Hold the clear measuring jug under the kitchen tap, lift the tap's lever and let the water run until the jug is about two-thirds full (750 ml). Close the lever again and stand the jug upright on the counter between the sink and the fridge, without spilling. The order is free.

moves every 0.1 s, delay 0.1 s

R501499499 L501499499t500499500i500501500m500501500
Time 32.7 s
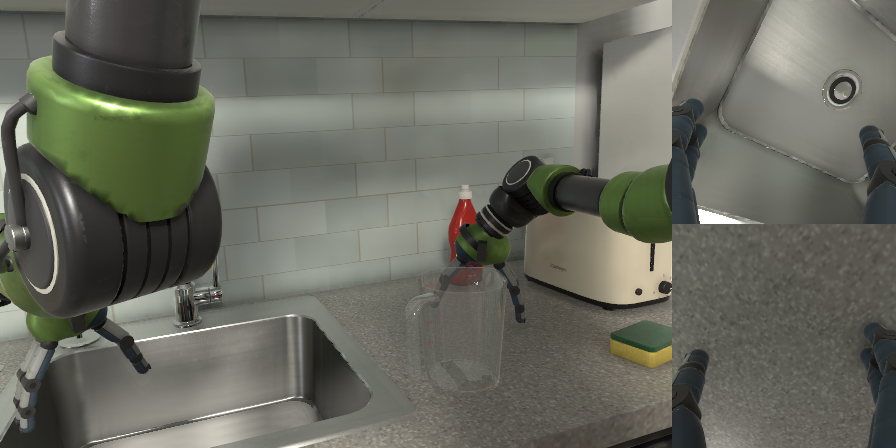C510 R559576454494599511595509469126t500425646i512574647m488574647e594514357 L412576397500599512572491568126t500575645i512426647m488426647e465509323

R500496498501499500500 L502498498500502501500t500497501i500502501m500502501
R499490496502497500500 L504496496500504503500t500493503i500506502m500506502
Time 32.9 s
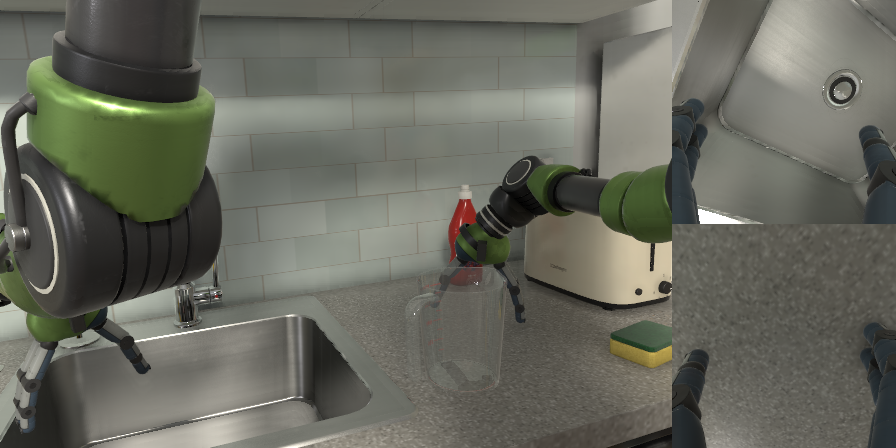C510 R559576454494599511595509469126t500425646i512574647m488574647e594514357 L412576397500599512573491568126t500574646i512427647m488427647e465509323

R498481493504494501500 L507493494500509505500t500495500i500505500m500505500
R497472490506491501500 L511490492500514508500
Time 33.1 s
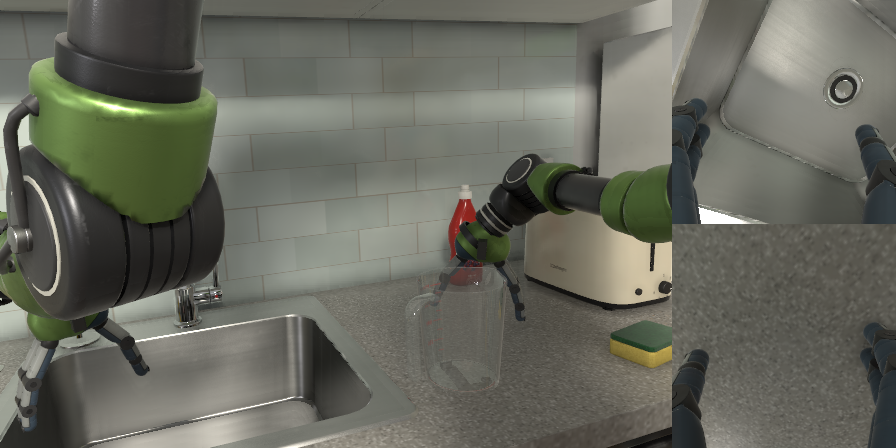C510 R558574453494599513596510472126t500425646i512574647m488574647e594514355 L413575397498599512575493565121t500570647i512431648m488431648e466510322

R496464486507489502500 L514488491500518510500i500502499m500502499
R494460483508487502500 L517487493500521512500t500497499i500504499m500504499
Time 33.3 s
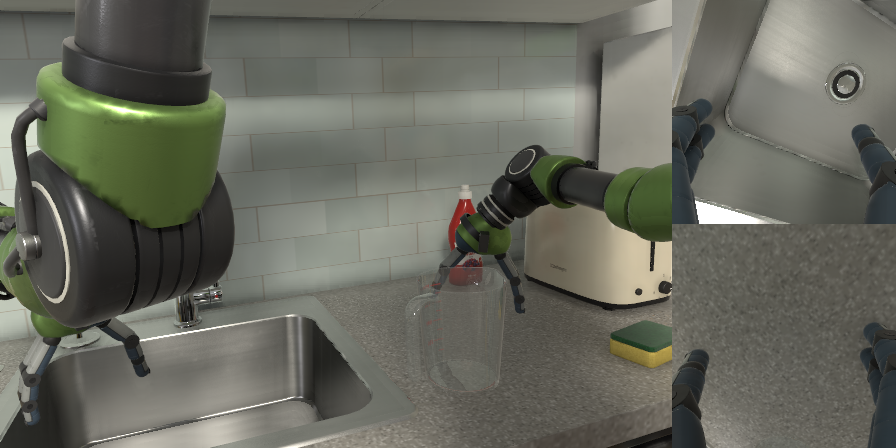C510 R558568451492598517597511478126t500425646i512574647m488574647e594515352 L415574396494599512581497558119t500569646i512433647m488433647e468511321

R494457482509485502500 L519489496500522512500t500494500i500503500m500503500
R494458480509484502500 L521490501499522512500t500491502i500506501m500506501
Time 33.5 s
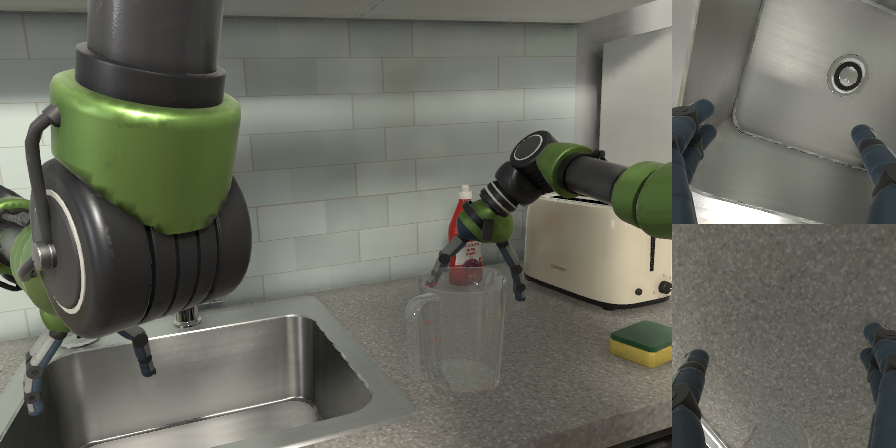C510 R557562448489597521598514486126t500425646i512574647m488574647e595515349 L418572395489599513588503548113t500566646i512435647m488435647e471512319

R495460479510485502500 L524492505499521512500t500498500i500503500m500503500
R496462478510485502500 L526492509499521512500t500492499i500510499m500510499
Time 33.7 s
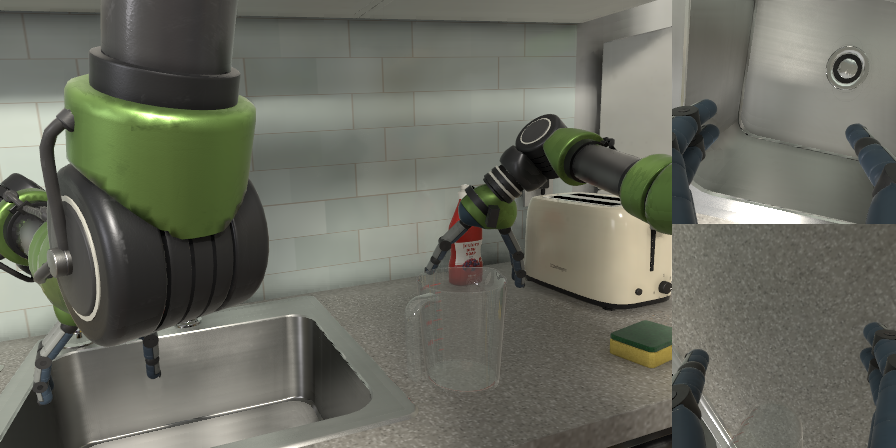C510 R556555445486596525599515496126t500425646i512574647m488574647e596516346 L421571396484598514592510537106t500561647i512438647m488438647e474513319

R497465477510485502500 L528493512500521512500t500492498i500510499m500510499
R497467476510485503500 L528493515500522512500t500491499i500510499m500510499
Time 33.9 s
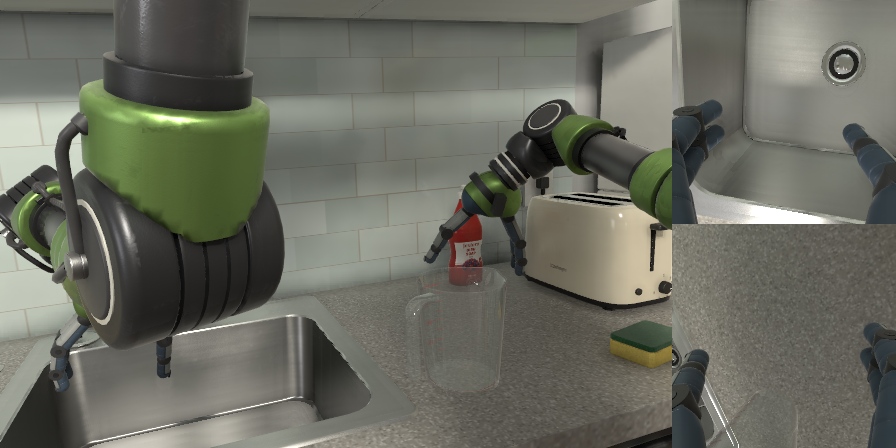C510 R555551443484595528599516502126t500425646i512574647m488574647e596516344 L424570397480597515595515529098t500558646i512443647m488443647e475513319

R497471475510485503500 L529493518500522512500t500496500i500502500m500502500
R498472475510485503500 L530492521500522512500t500489501i500509501m500509501
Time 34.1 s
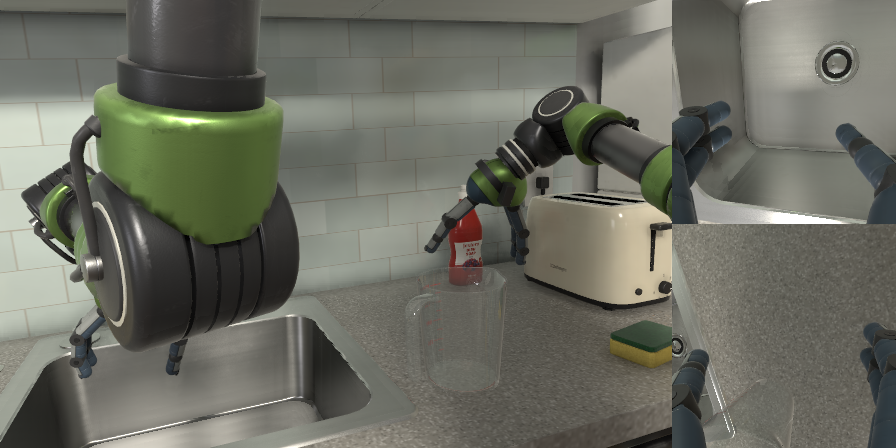C510 R555544438479592533597518514126t500425646i512574647m488574647e597517339 L429568401475595518596523514087t500553645i512449646m488449646e478514319

R498475475511485503500 L530492524500522512500t500496500i500505500m500505500
R498476475511485503500 L531491527500522512500t500495500i500506500m500506500
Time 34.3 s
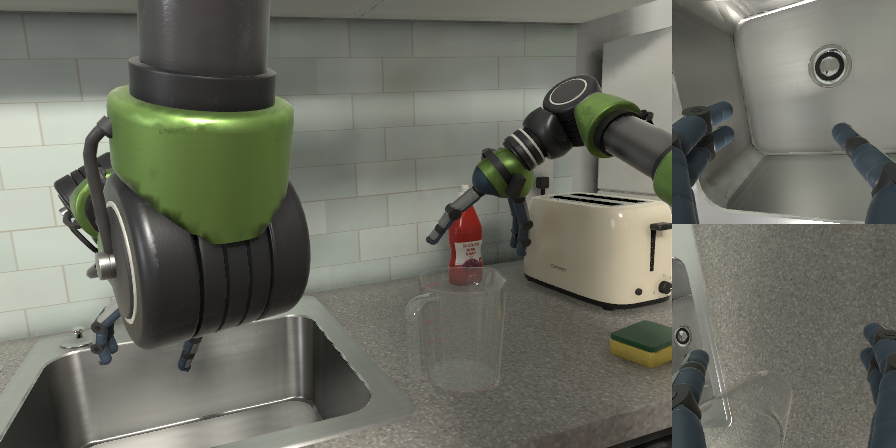C510 R554541435475590535596518521126t500425646i512574647m488574647e597517337 L433567404472594520596528505080t500548646i512452647m488452647e479514319

R499478475511485502500 L530490530500521512500t500491500i500510500m500510500
R499480474511485502500 L528489533500521512500t500493500i500505500m500505500
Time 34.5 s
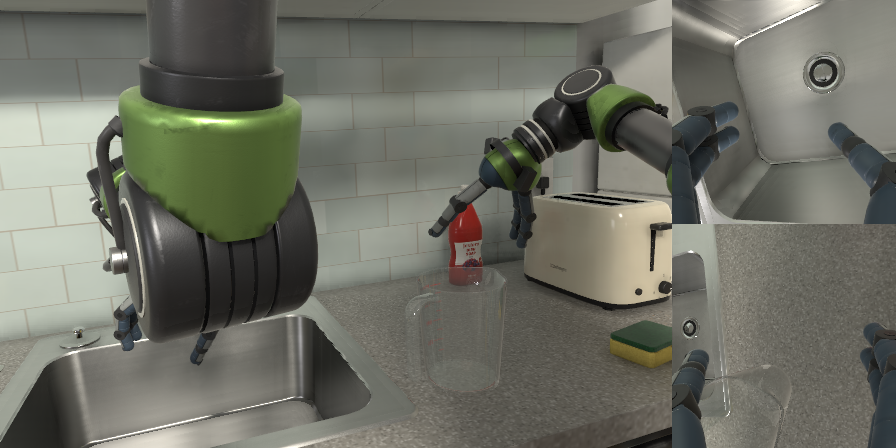C510 R554536431470587540593518532126t500425646i512574647m488574647e598517332 L438566410467591525593536490072t500545646i512456647m488456647e481513321

R498482474511486503500 L526488535500521513500t500485498i500511499m500511499
R497484474511486503500 L524486536500522513500t500495500i500505500m500505500
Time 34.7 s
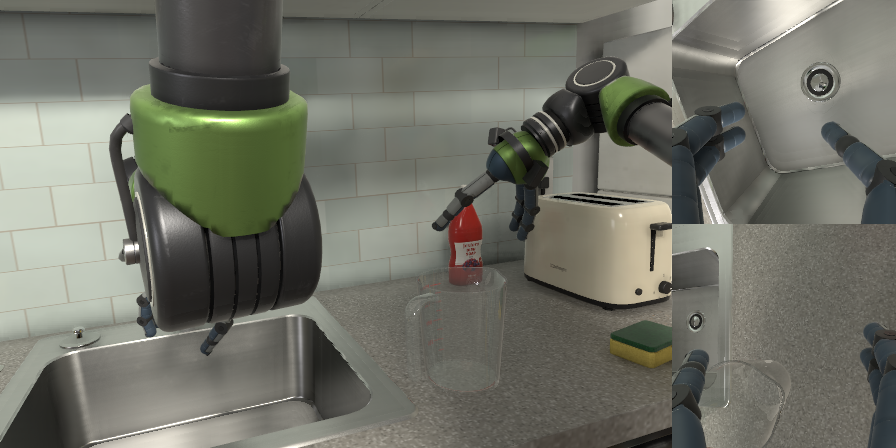C510 R554534428466585542591517538126t500425646i512574647m488574647e598517330 L441565414465589527590541482064t500540646i512460647m488460647e481513323

R497485474511486503500 L522484538500522512500t500496500i500505500m500505500
R497485473511486503500 L520480540500522512500t500498500
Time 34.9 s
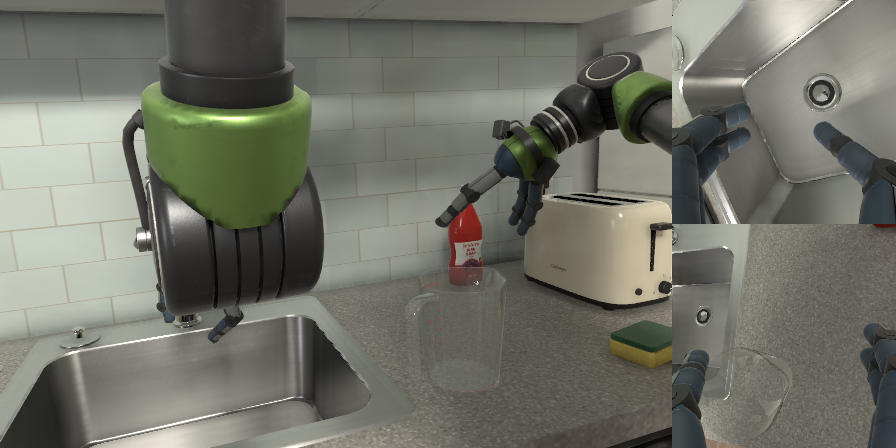C510 R553531424461581544587516546126t500425646i512574647m488574647e599517327 L445562420462587531584547472053t500535645i512464646m488464646e482512326

R498487473511486503500 L518478541500522512500t500492499i500505500m500505500
R498489473512486503500 L516474541500522512500t500498500i500502500m500502500
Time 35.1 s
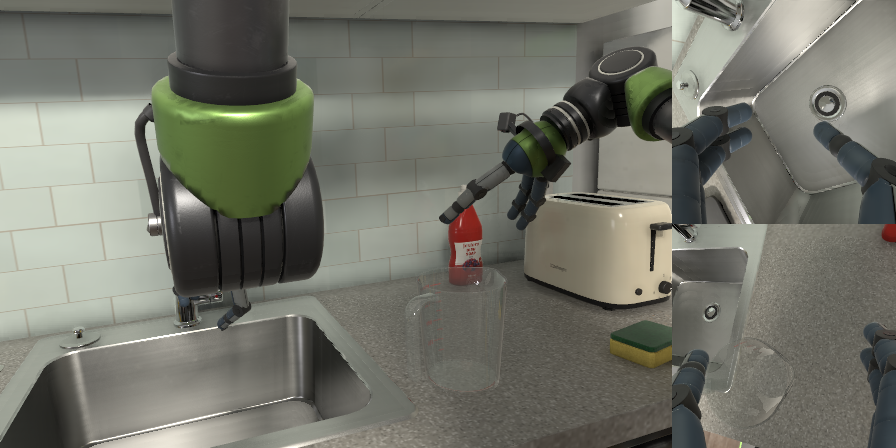C510 R553529420457578546583515554126t500425646i512574647m488574647e599516323 L448559427460584536576552462051t500533645i512465646m488465646e482511330

R498491473512486503500 L512470542500522512500t500502500
R499492474512486503500 L508467544500521512500
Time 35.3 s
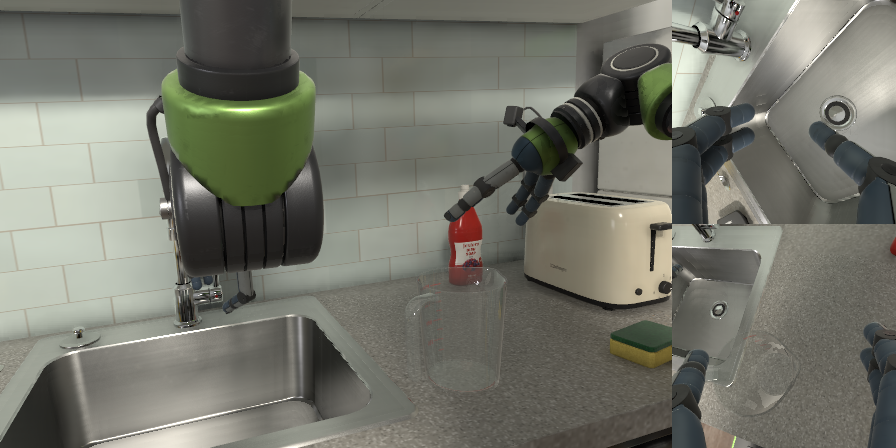C510 R553527416452574547578512561126t500425646i512574647m488574647e599516319 L450555434459582541567557453046t500531645i512467647m488467647e483509335

R499493475512486504500 L503464546500521512500
R499495475512486504500 L498460547500521513500
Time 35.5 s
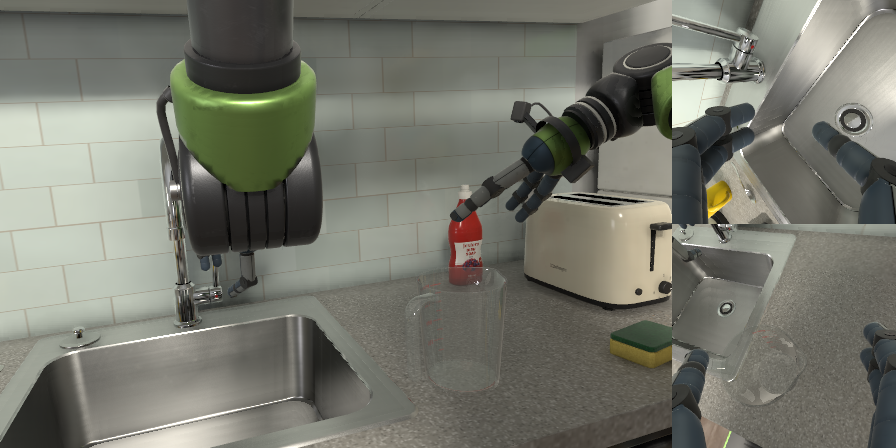C510 R552526412447570548573510568126t500425646i512574647m488574647e599515315 L451550442459579545557561445049t500533645i512467647m488467647e483506341

R498496476511487503500 L494455547500521513500
R498497478510488503500 L490451545500521512500
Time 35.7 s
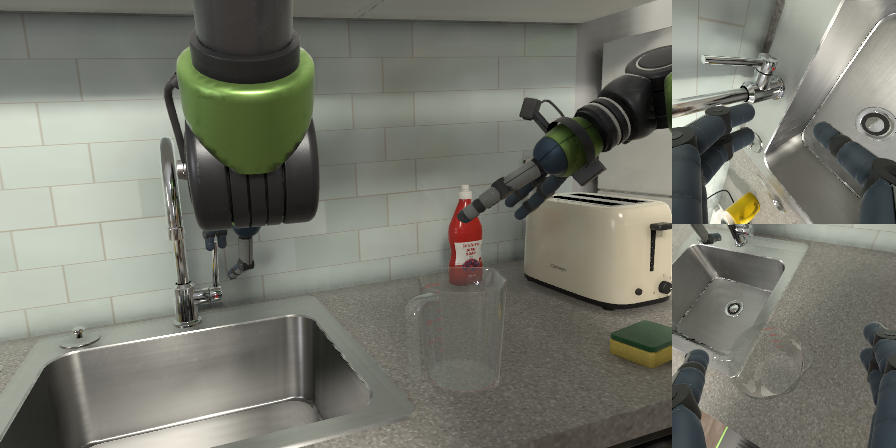C510 R552525408441565548567507574126t500425646i512574647m488574647e598514311 L450544450459577550546564439049t500534645i512467647m488467647e482503347

R498497481509489502500 L489454539500518510500
R499497485507491502500 L490462530500514508500
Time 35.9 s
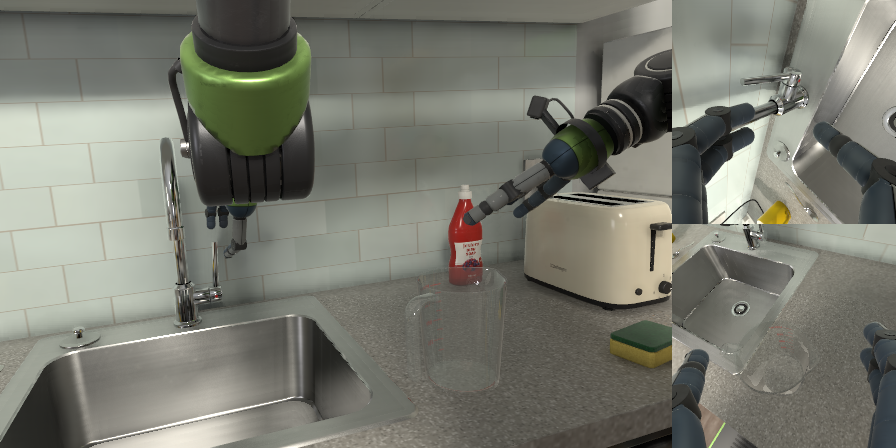C510 R552524404437561548562503578126t500425646i512574647m488574647e598513308 L448536457460574554534567434049t500534645i512467647m488467647e482499353

R499498489505494502500 L493474519500509506500
R499498493503497501500 L496485510500505503500
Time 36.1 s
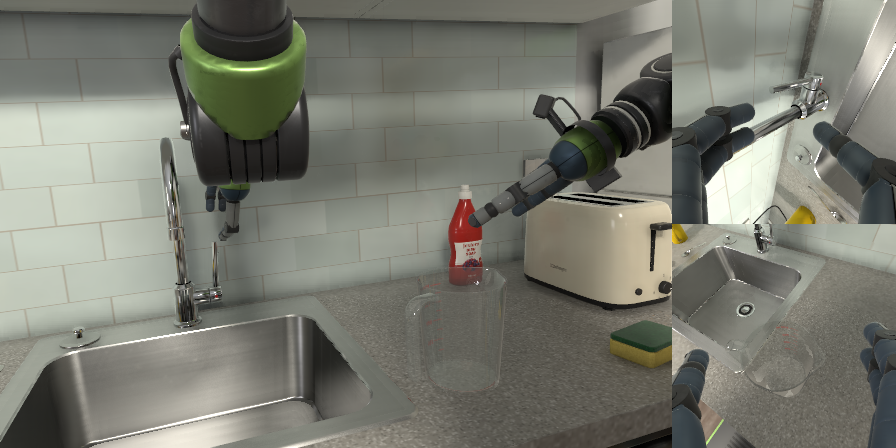C510 R552524402433558547558501582126t500425646i512574647m488574647e597513306 L446529463461572557525568431049t500534645i512467647m488467647e480494360

hold
R500499498
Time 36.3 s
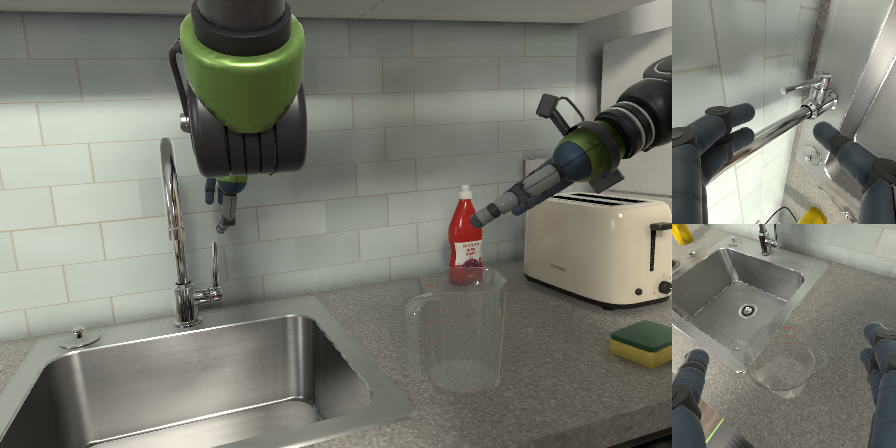C510 R552524401433557547557500582126t500425646i512574647m488574647e597512305 L446528464462572558523568430049t500534645i512467647m488467647e480493361

hold
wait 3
L501499498
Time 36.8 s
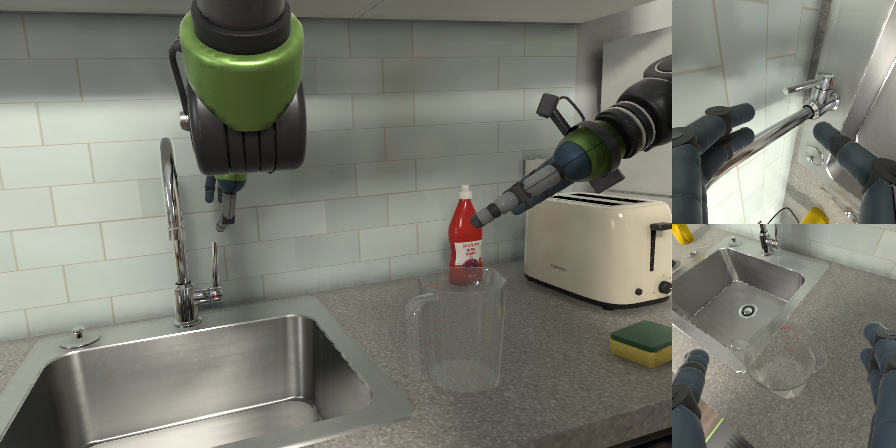C510 R552524401433557547557500582126t500425646i512574647m488574647e597512305 L445528464462572558523568430049t500534645i512467647m488467647e480493361

R500499498
hold
L500499498
hold
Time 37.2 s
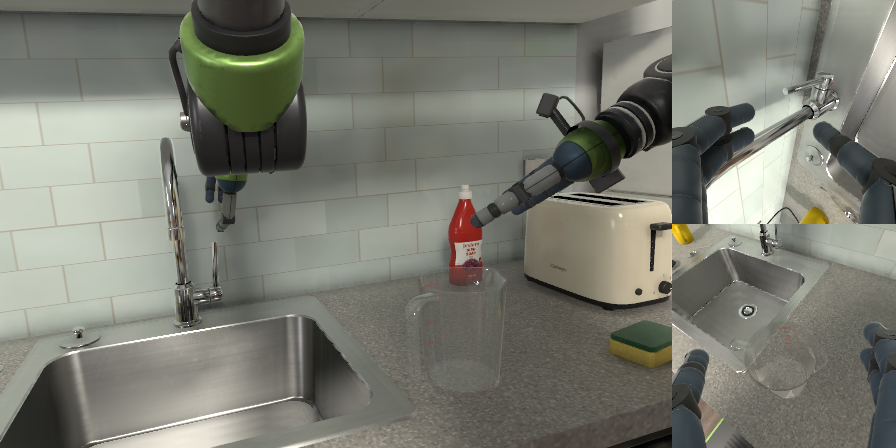C510 R552524401433557547557500582126t500425646i512574647m488574647e597512305 L446528464462572558523568430049t500534645i512467647m488467647e480493360

hold
R501501499
R501506499e500506501 L500504499e500505501
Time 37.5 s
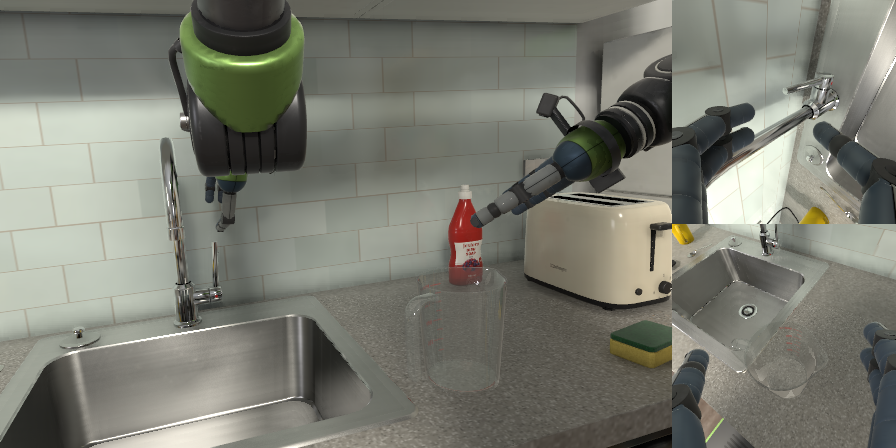C510 R552524401433557547557500582126t500425646i512574647m488574647e597512305 L446528464462572558523568430049t500534645i512467647m488467647e480493360

R501514498e500515501 L500513499e500513501
R500523498e500523501 L500523499e500522501
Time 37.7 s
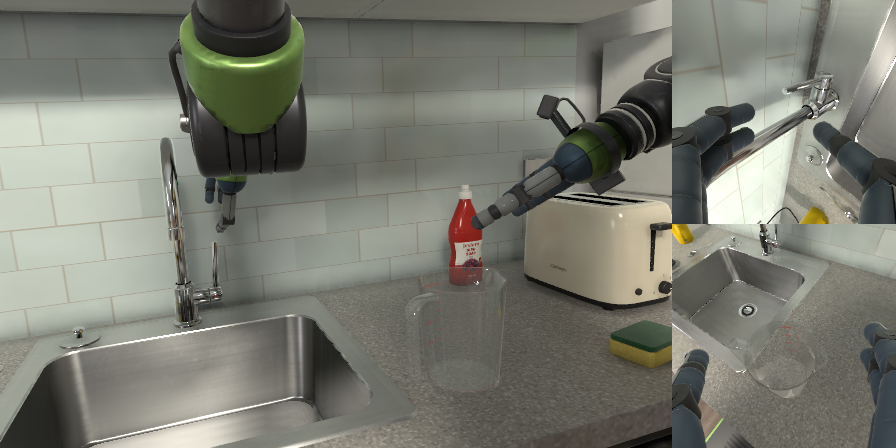C510 R552525401433557547557500582126t500425646i512574647m488574647e597513305 L446529464462572558523568430049t500534645i512467647m488467647e480493360

R500529499e500527501 L500529499e500527500
R500532499e500528500 L500532499e500528500
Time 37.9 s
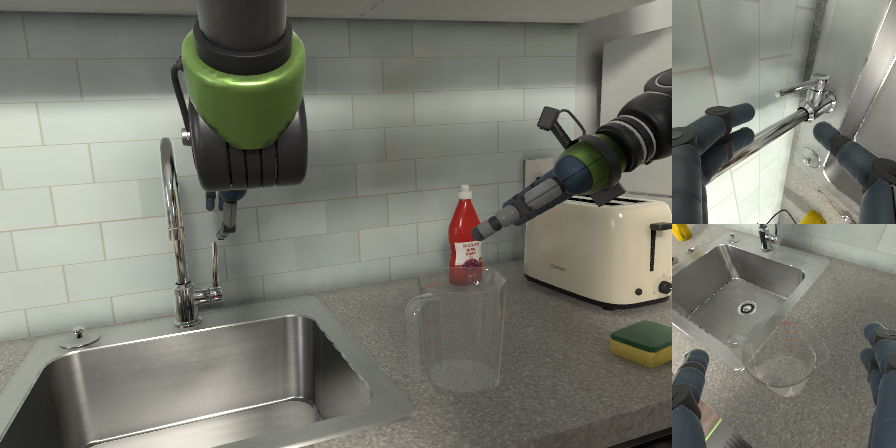C510 R552529401433557547557500582126t500425646i512574647m488574647e597516305 L446533464462572558523568430049t500534645i512467647m488467647e480496360

R500531499e500528501 L500531499e500528500
R500525499e500529502 L501525498e500527501
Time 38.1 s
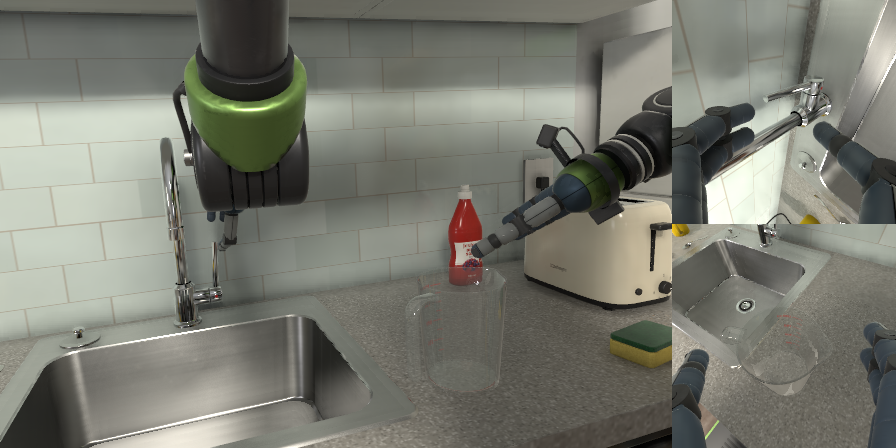C510 R552535401433557547557500582126t500425646i512574647m488574647e597522305 L445539464462572558523568430049t500534645i512467647m488467647e480503360

R500515499e500522503 Le500520502
hold
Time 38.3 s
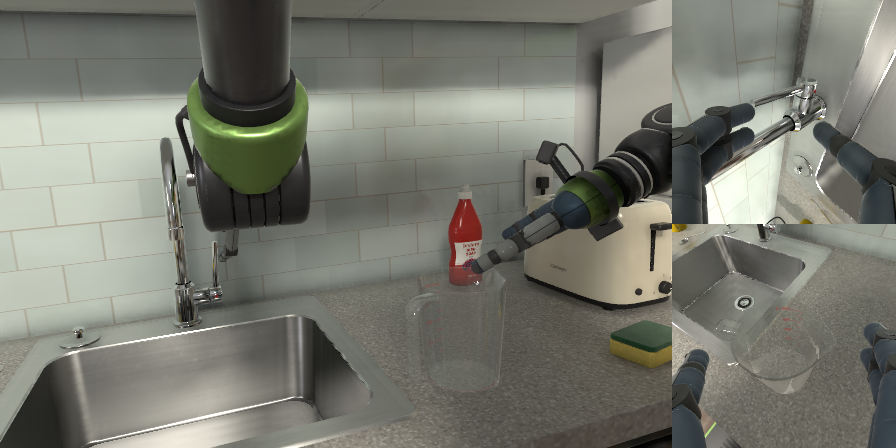C510 R552538401433557547557500582126t500425646i512574647m488574647e597525305 L446542464462572558523568430049t500534645i512467647m488467647e480506360

L500501499
L500500499
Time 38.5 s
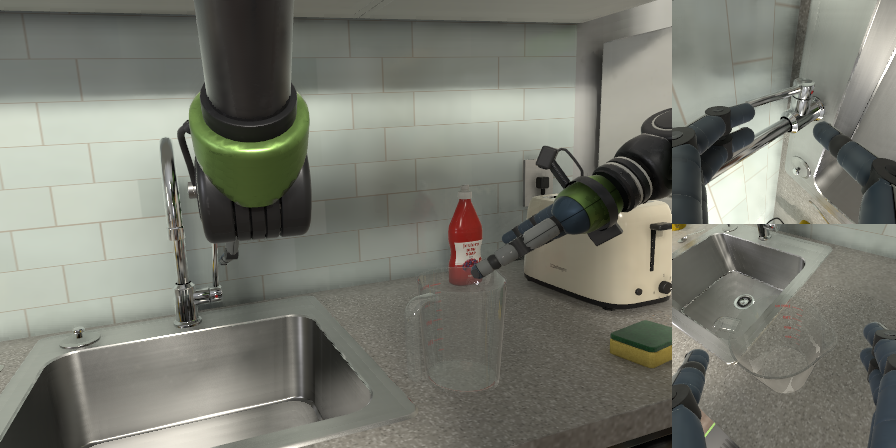C510 R552539401433557547557500582126t500425646i512574647m488574647e597528305 L446543464462572558523568430049t500534645i512467647m488467647e480508360

hold
hold
R500506499501497501500
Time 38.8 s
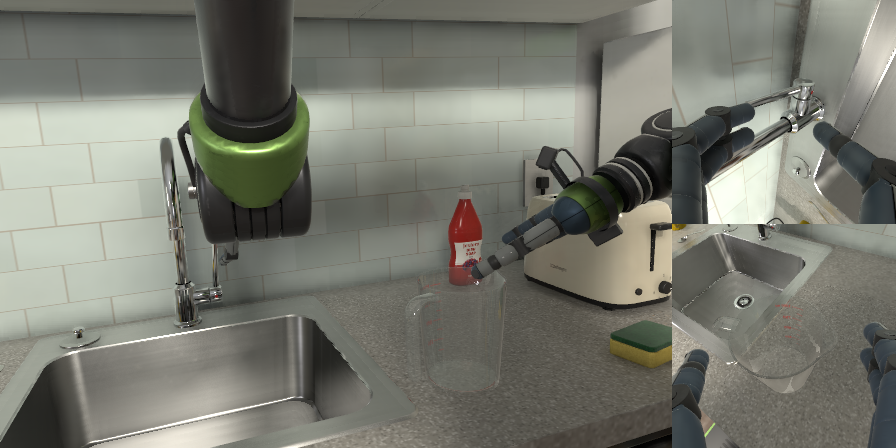C510 R552539401433557547557500582126t500425646i512574647m488574647e597528305 L446543463462572558523568430049t500534645i512467647m488467647e480508360

R499514500502494503500
R499525500504492507500
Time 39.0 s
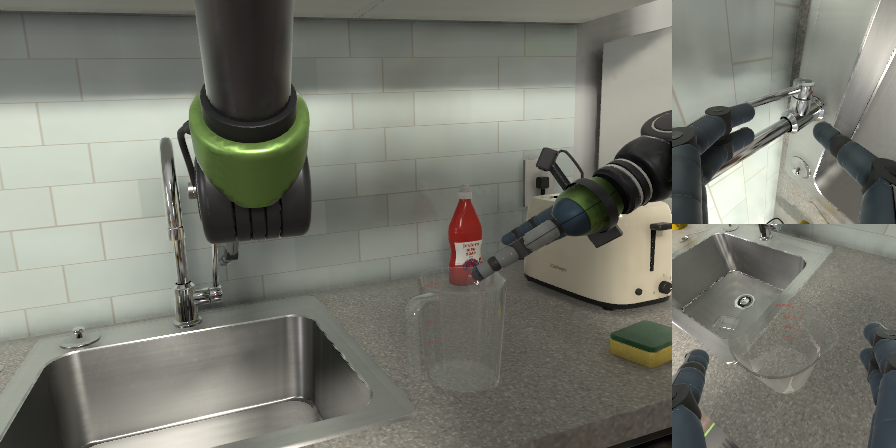C510 R551541401431556545555500584126t500425646i512574647m488574647e597528306 L446543463462572558523568430049t500534645i512467647m488467647e480508360

R499535501507491512500
R499541500510492516500
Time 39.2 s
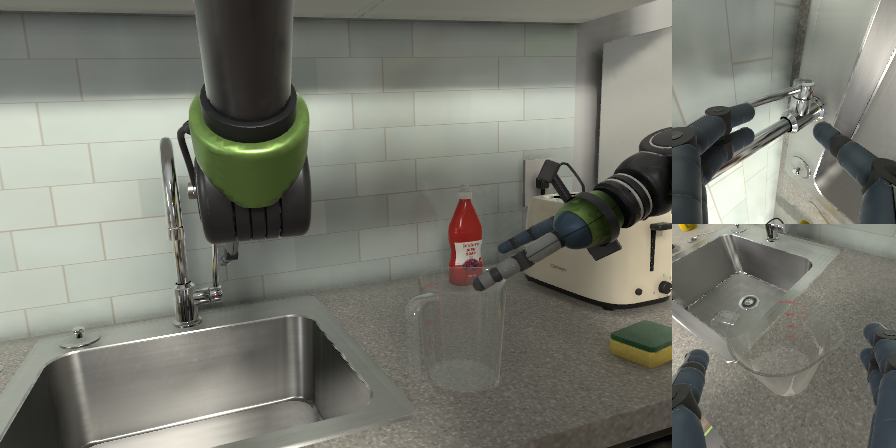C510 R551546401426551543551500586126t500425646i512574647m488574647e596528307 L446543464462572558523568430049t500534645i512467647m488467647e480508360

R499544500512494519500
R500544499512496520500
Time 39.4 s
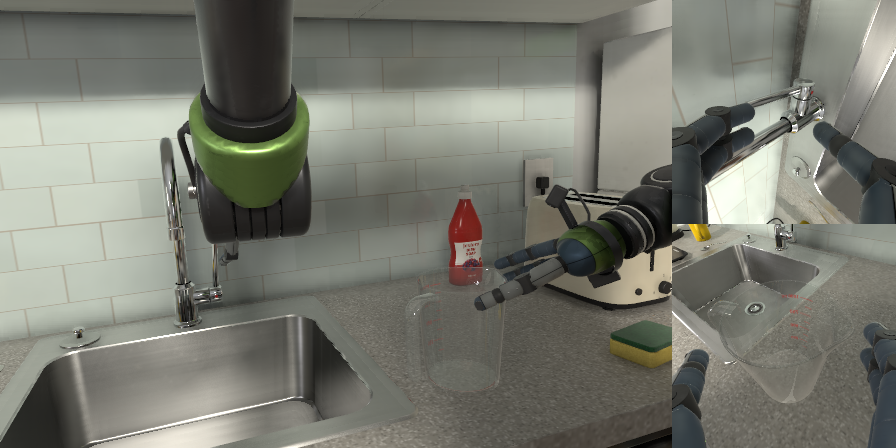C510 R551551402421544543547500588126t500425646i512574647m488574647e595528307 L446543464462572558523568430049t500534645i512467647m488467647e480508360

R498543500512497520500
R489537505509497516500
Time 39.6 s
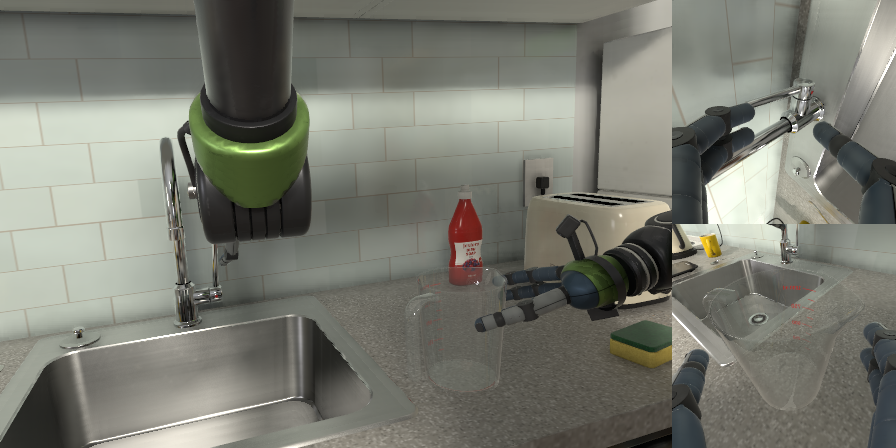C510 R550558402415531543545500589126t500425646i512574647m488574647e594529308 L446543463462572558523568430049t500534645i512467647m488467647e480508360

R479529510506498510500
R475518513503499505500
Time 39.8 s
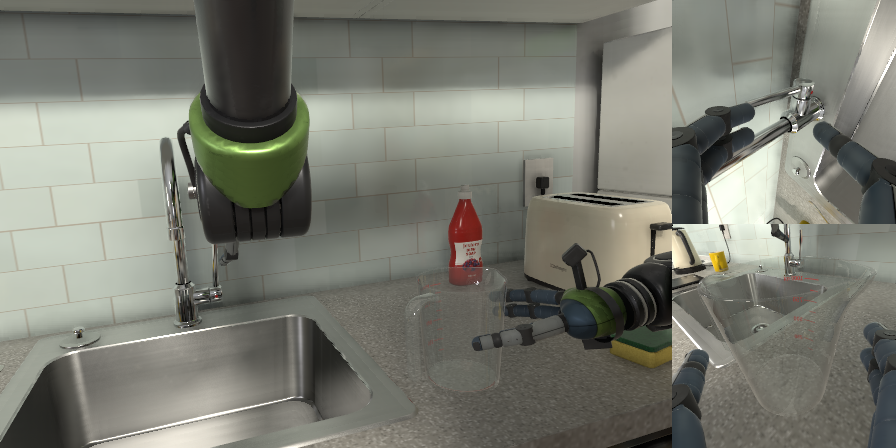C510 R549563403412521543544500590126t500425646i512574647m488574647e595529311 L446543463462572558523568430049t500534645i512467647m488467647e480508360

R476510511
R484504507
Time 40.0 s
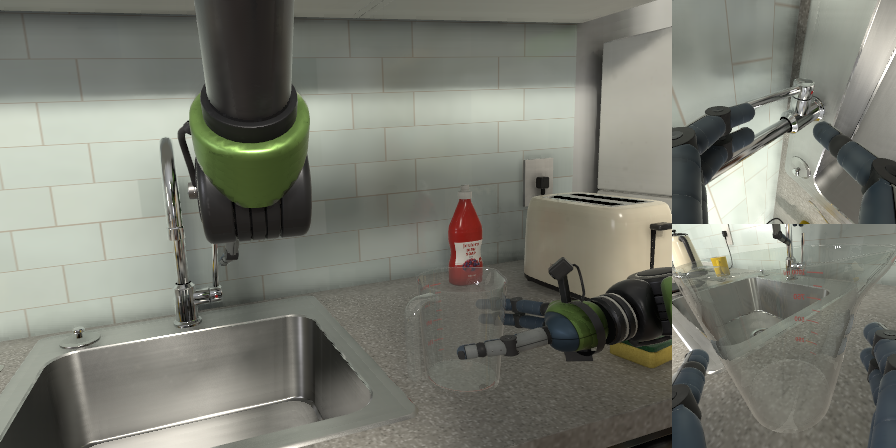C510 R543567405411517543543500590126t500425646i512574647m488574647e597530315 L446543464462572558523568430049t500534645i512467647m488467647e480508360

R491501503
hold
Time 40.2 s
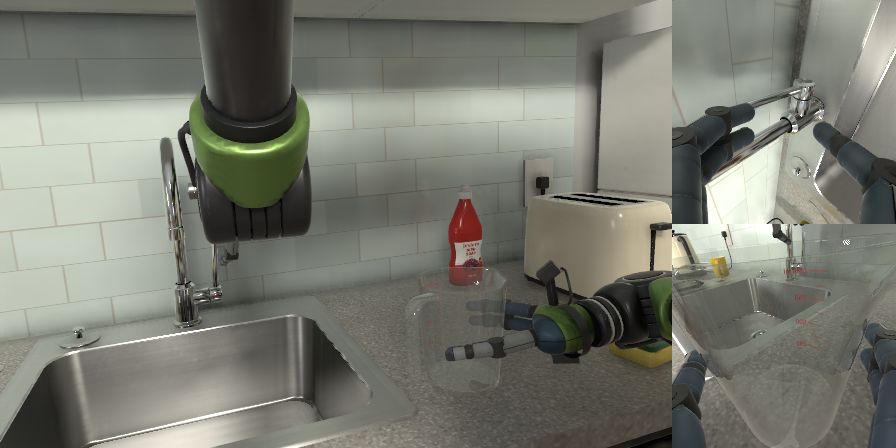C510 R541567406411517543543500590126t500425646i512574647m488574647e598531316 L446543464462572558523568430049t500534645i512467647m488467647e480509360

Rt500504500i500496500m500496500
Rt500510500i500491500m500491500
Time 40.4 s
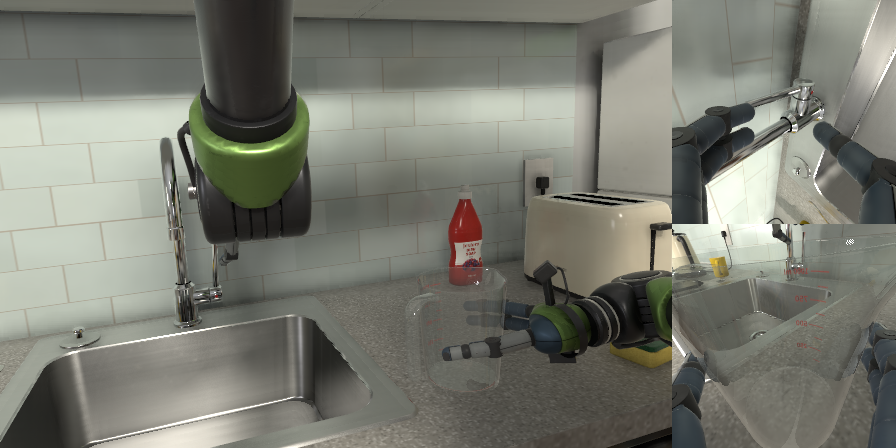C510 R541567406411517543543500590126t500425646i512573647m488573647e598531316 L446543463462572558523568430049t500534645i512467647m488467647e480509360

R500499500t500508503i500494502m500494502
Rt500501499i500499499m500499499
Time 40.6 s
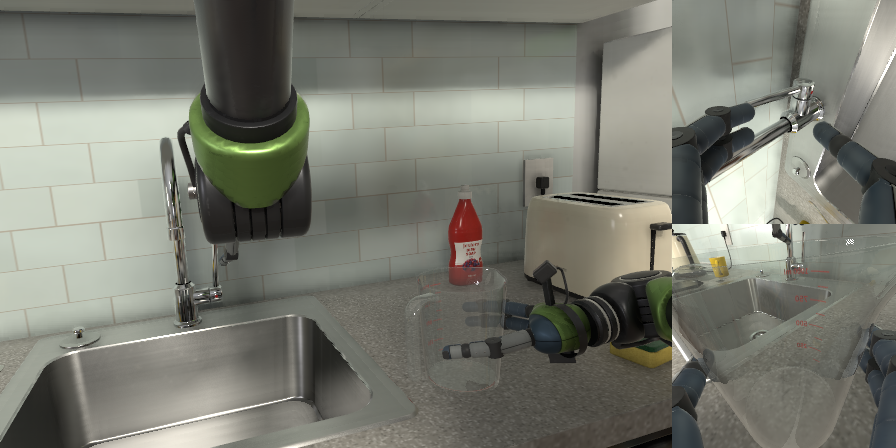C510 R541567406411517543543500590118t500432646i512567647m488567647e598531316 L446543463462572558523568430049t500534645i512467647m488467647e480509360

Rt500502499i500497499m500497499
Rt500501498i500498499m500498499
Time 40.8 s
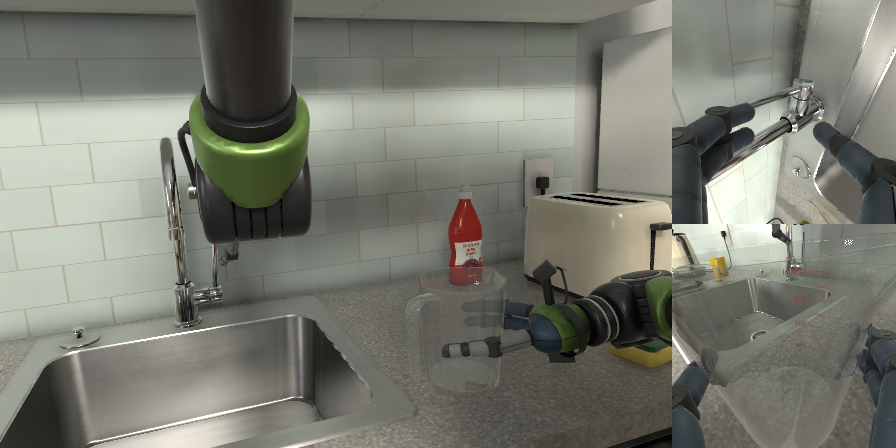C510 R541567406411517543543500590116t500433646i512566647m488566647e598531316 L446543464462572558523568430049t500534645i512467647m488467647e480508360

Rt500503500i500497500m500497500
Rt500511502i500491502m500491502
Rt500503500i500497500m500497500
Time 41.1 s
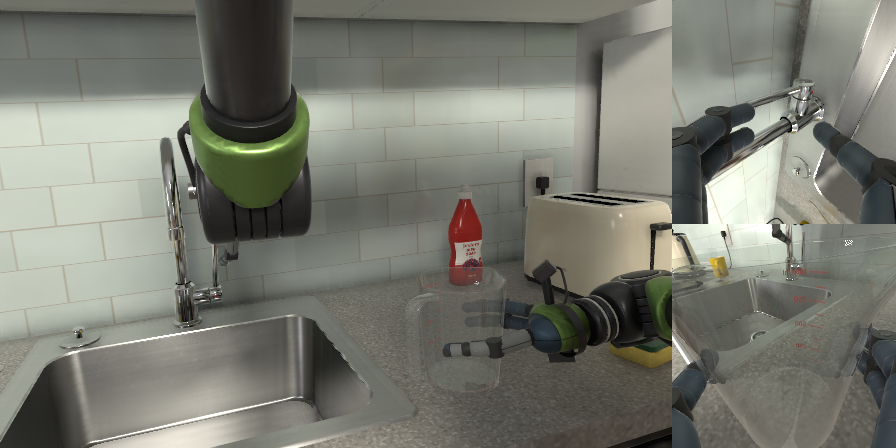C510 R541567406411517543543500590113t500434646i512565647m488564647e598531316 L446543464462572558523568430049t500534645i512467647m488467647e480508360

Rt500498499i500501499m500497499
R500499499t500505501i500496501m500498500
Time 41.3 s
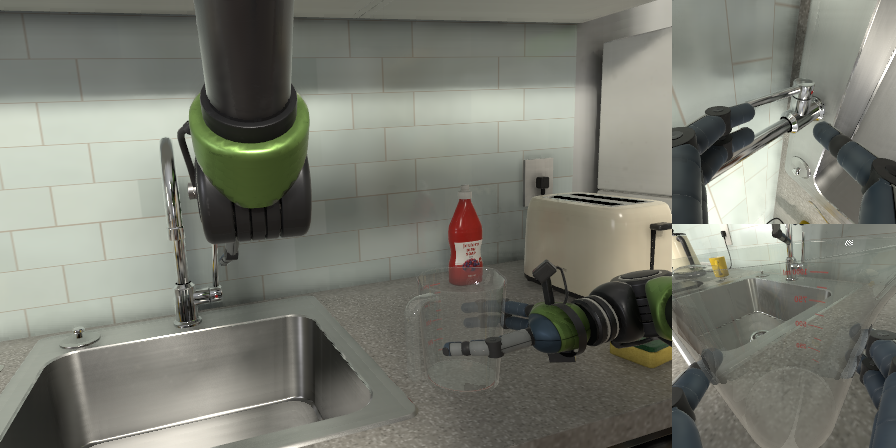C510 R541567406411517543543500590109t500436645i512563647m488560647e598531316 L446543464462572558523568430049t500534645i512467647m488467647e480509360

Rt500519502i500486502m500488502
Rt500532501i500477502m500479502
Rt500533500i500475502m500476502
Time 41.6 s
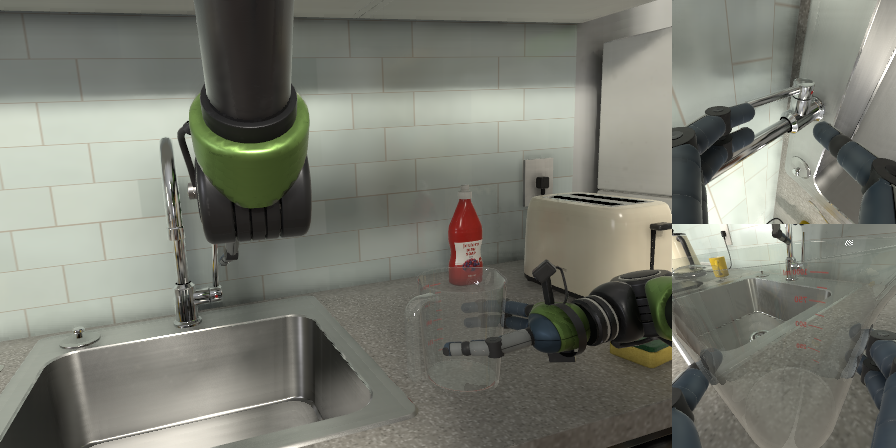C510 R541567406411517543543500590104t500440646i512561647m488560647e598531316 L446543464462572558523568430049t500534645i512467647m488467647e480509360

Rt500533499i500473501m500474501
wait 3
R497492499
